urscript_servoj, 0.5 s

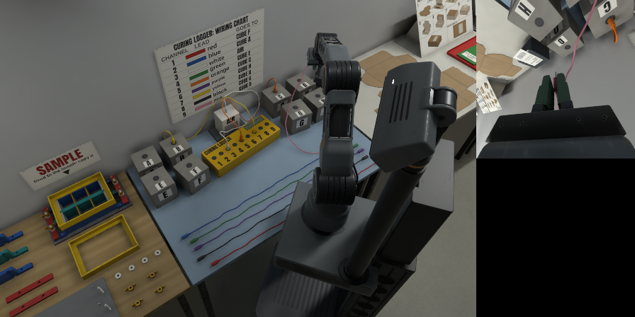R joints 74 33 81 2 36 -5, 236 -589 286, 16 -47 -87, 94 33 0, 10. Torso joints 549. Base. Camera 79 667 1242, 24 -57 -78, -94 -34 -4
servoj([1.2872, 0.5770, 1.4204, 0.0427, 0.6282, -0.0856])
rq_move(228)
set_torso([0.549])
set_base([0.000, 0.000, 0.0000])

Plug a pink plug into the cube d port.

servoj([1.2378, 0.9223, 1.0419, 0.0227, 0.6557, -0.0430])
rq_move(255)
set_base([0.000, 0.000, -0.0002])
